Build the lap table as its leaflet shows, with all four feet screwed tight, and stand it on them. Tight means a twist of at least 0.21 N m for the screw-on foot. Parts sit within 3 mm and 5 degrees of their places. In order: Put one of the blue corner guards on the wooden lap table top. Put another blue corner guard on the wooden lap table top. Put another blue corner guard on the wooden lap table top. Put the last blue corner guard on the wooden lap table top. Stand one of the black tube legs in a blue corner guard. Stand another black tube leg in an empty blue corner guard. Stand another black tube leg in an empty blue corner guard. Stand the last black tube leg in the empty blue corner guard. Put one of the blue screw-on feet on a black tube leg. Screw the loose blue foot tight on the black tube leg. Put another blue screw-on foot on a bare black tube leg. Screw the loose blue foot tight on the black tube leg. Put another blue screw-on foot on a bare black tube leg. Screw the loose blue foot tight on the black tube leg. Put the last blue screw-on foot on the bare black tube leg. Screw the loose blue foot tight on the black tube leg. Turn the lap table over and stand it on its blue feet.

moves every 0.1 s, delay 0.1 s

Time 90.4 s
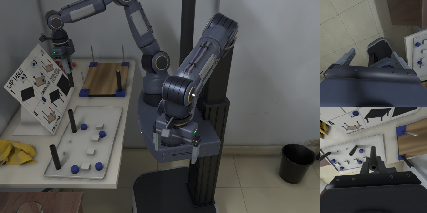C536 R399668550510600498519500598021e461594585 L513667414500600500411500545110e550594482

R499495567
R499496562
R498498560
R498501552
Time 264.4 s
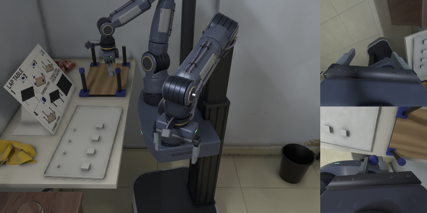C536 R442682566500600500474500597029e507589590 L513667414500600500411500545110e550594482

R497499567501487500500e511501494
R497500570501486500500e502500498
R497500571501486500500e495499501
R498500572502486500500e488499504
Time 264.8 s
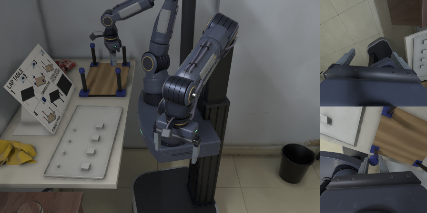C536 R442681593499600499457501590029e512589587 L513667414500600500411500545110e550594482

R498500570502487500500e483499508
R498501570501486499500e478499513
R497502570501486499500
R496503569501486500500
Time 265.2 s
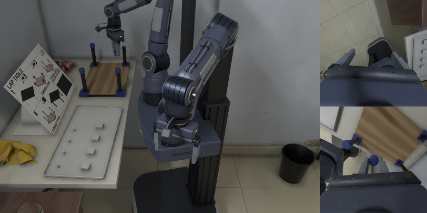C536 R442682622500600499440500580029e506589590 L513667414500600500411500545110e550594482

R496502568501487500500
R497502570501487500500
R498502570501486500500
R498503566501487500500
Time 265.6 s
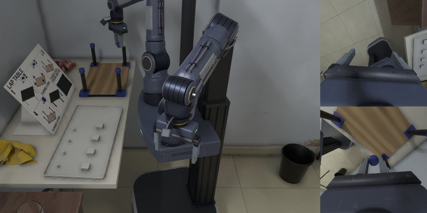C536 R442682650500600499427500568029e494590600 L513666415500600500411500545110e550594482

R499507551501490500500
R500511532501494500500
R500509514501497500500
R499504504
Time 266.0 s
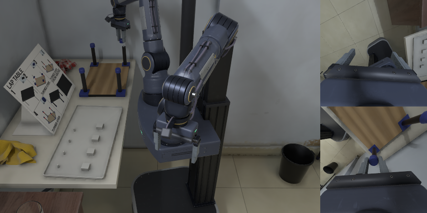C536 R443686668500600500419500559029e485594610 L513666415500600500411500545110e550594482

hold
hold
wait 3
R500500498
hold
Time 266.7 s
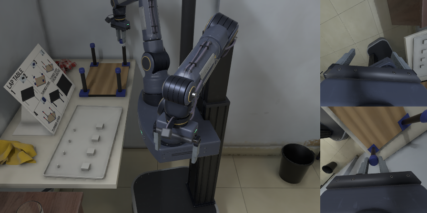C536 R443686668500600500419500558029e484595611 L513666415500600500411500545110e550594482

hold
hold
R503503503
R506506506
R506509506
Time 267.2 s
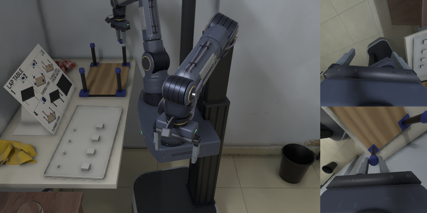C536 R443687668500600500419500558029e484595611 L513666415500600500411500545110e550594482

R503508503
R501505501
hold
hold
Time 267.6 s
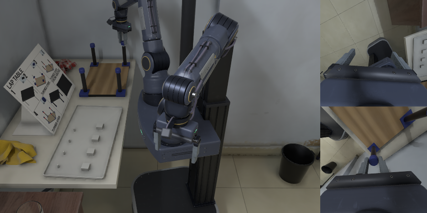C536 R445690670500600500419500558029e482596612 L513666415500600500411500545110e550594482

hold
R500502499
R500505499
R500507499
R501506499
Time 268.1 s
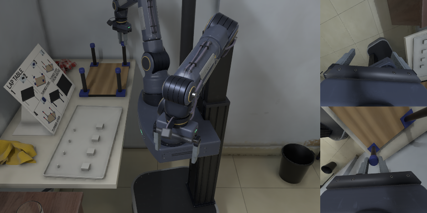C536 R445691670500600500419500558029e482596612 L513666415500600500411500545110e550594482

hold
hold
R500501499500524500500
R500501500500548500500
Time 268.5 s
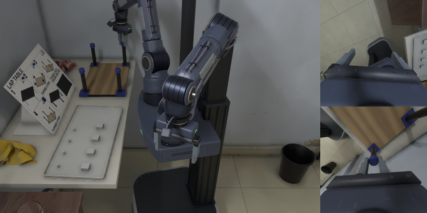C536 R445692670500600500419500558028e482596613 L513666415500600500411500545110e550594482

R500501500500561500500
R501501499500563500500
R501501499500562500500
R501501499500562500500
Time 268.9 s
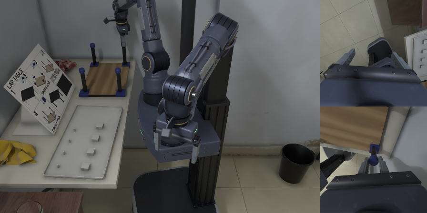C536 R444692670500600500481500598029e481596613 L513666415500600500411500545110e550594482

R501501498500564500500
R501502498500563500500
R501502497500562500500
R501502497499563500500
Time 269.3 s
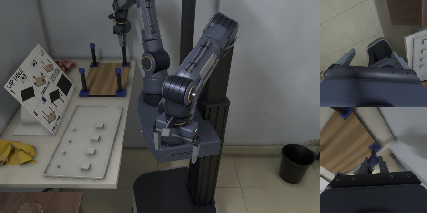C536 R444692671500600501563500578029e480596612 L513666415500600500411500545110e550594482

R500502497499564500500
R500501497499562500500
R499501497499562500500
R499501497499563500500
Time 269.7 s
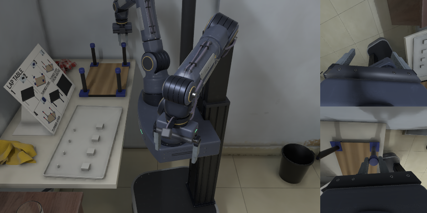C536 R445692671500600501600500501028e480596612 L513666415500600500411500545110e550594482

R498501497500562501500e501500501
R499501498500562501500
R499501498500562501500
R498501498500564500500
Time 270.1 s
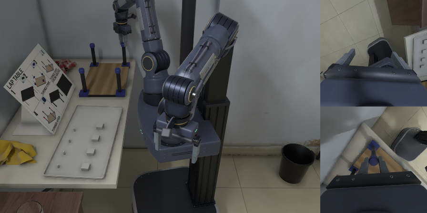C536 R445692671501600500565500424028e479596612 L513666415500600500411500545110e550594482

R498501499500563501500
R498501499500560501500
R499501499500545500500
R499501499500529500515
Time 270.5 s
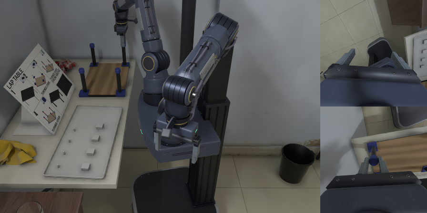C536 R445693671500600500483500401028e478596611 L513666415500600500411500545110e550594482

R499501500500515500509
hold
hold
hold
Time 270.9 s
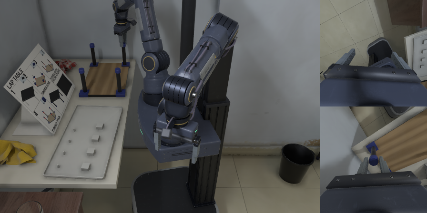C536 R445693671500600499457500410039e478596611 L513666415500600500411500545110e550594482

hold
hold
hold
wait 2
R501500499500475500500
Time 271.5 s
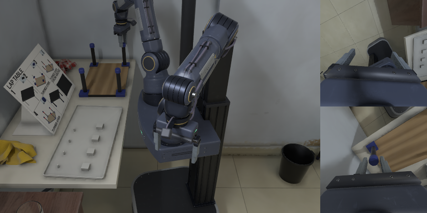C536 R445693671500600499457500410037e478596611 L513666415500600500411500545110e550594482

R501500499500451501500
R501500500500439501500
R501500500500439500500
R500501500500436500500
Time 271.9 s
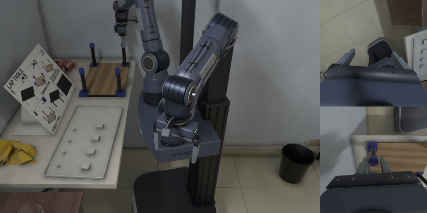C536 R445693671500600500521500402037e478596611 L513666415500600500411500545110e550594482

R500501499500437500500
R500500499500438500500
R501500500500437500500
R500500500500437500500
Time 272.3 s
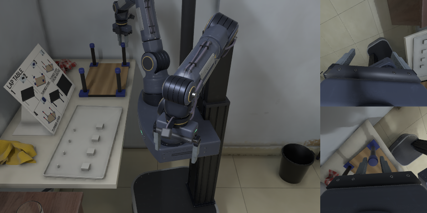C536 R445694670500600500589500455037e479596612 L513666415500600500411500545110e550594482

R500501500500438500500
R500500500500438500500
R501500500500436500500
R501500500500437500500
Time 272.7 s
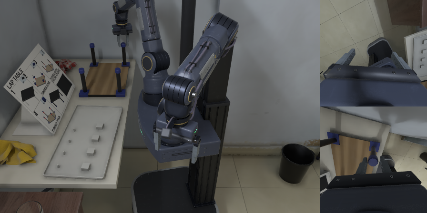C536 R445694670500600500591500541037e480596612 L513666415500600500411500545110e550594482

R500500499500439500500
R500500499500439500500
R500500499500437500500
R500500500500438500500
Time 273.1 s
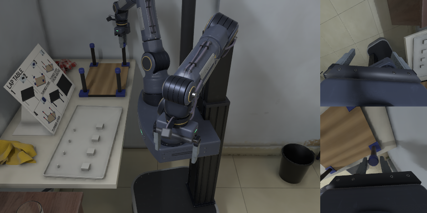C536 R445694670500600500526500596037e480596613 L513666415500600500411500545110e550594482

R500501500500437500500
R500501499500438500500
R501500499500441500500
R500499499500455500500
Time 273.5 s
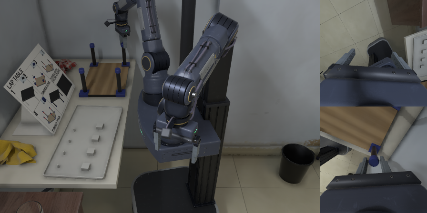C536 R445695670500600500441500581037e481597613 L513666415500600500411500545110e550594482

R500500500500472500483
R500500500500486501500
hold
R501499499500500500500
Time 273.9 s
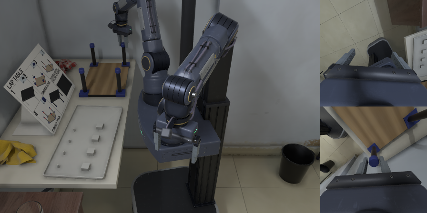C536 R445695670499600500416499554030e481597614 L513666415500600500411500545110e550594482

hold
hold
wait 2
R500499499500525500500
R500499499500549500500
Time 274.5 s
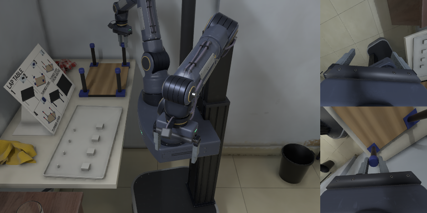C536 R445695670500600500416500555029e481596614 L513666415500600500411500545110e550594482

R500499499500560500500
R500499499500561500500
R500499499500562500500
R500499499500563500500
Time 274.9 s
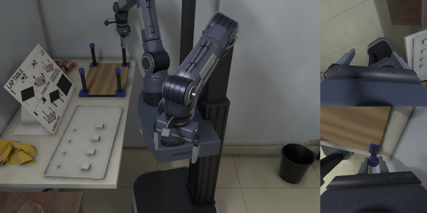C536 R445695670500600500476500597029e480596613 L513666415500600500411500545110e550594482

R500499499500562500500e501501501
R500499499500561500500
R500499500500562500500
R500499500500561500500
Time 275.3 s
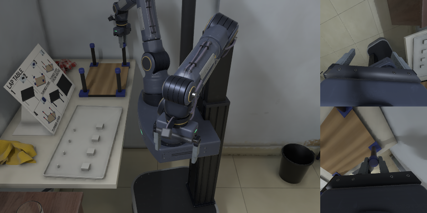C536 R445695670500600500561499579029e480597613 L513666415500600500411500545110e550594482

R500499500500563500500
R500499500500562500500
R501499500500563500500
R501499500500562500500
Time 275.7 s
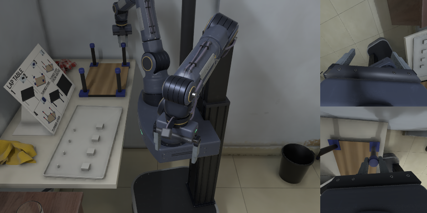C536 R444695670501600500600499505029e479597613 L513666415500600500411500545110e550594482

R501499500500562500500
R501499500500563500500
R501499500500563500500
R501499500500561500500
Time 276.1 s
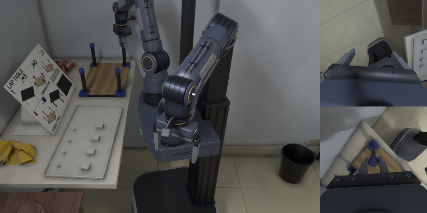C536 R444695670500600499567499425029e478597612 L513666415500600500411500545110e550594482

R501499500500561500500
R501499500500559500500
R501499500500546500500
R501499500500529500515
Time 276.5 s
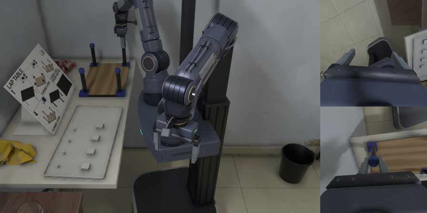C536 R445695671500600499487499401029e477597611 L513666415500600500411500545110e550594482

R501499500500514500508
hold
hold
hold
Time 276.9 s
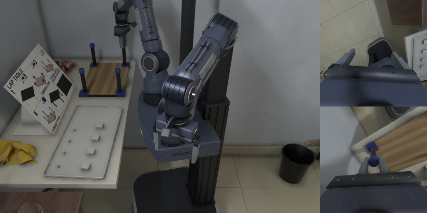C536 R445695671500600499460499408035e476597611 L513666415500600500411500545110e550594482

hold
hold
R500500499
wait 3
R500499499500476500500
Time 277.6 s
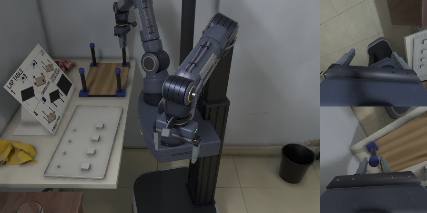C536 R445695671500600499461499408037e477597611 L513666415500600500411500545110e550594482

R501499499500451500500
R501499500501439500500
R501499500500439500500
R501499500500438500500
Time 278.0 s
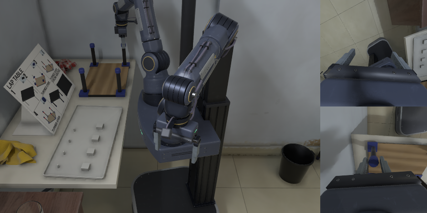C536 R445695671500600500524500403037e477596611 L513666415500600500411500545110e550594482

R501500500500437500500
R500500500500439500500
R500499499500439500500
R500499499500438500500
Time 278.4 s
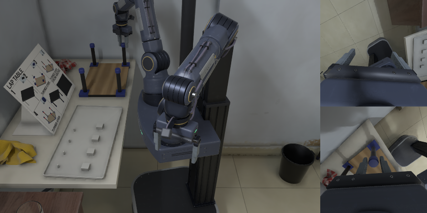C536 R445695671500600500591500458037e478597612 L513666415500600500411500545110e550594482

R500499499500439500500
R500500500500438500500
R500499500500438500500
R500499500500438500500
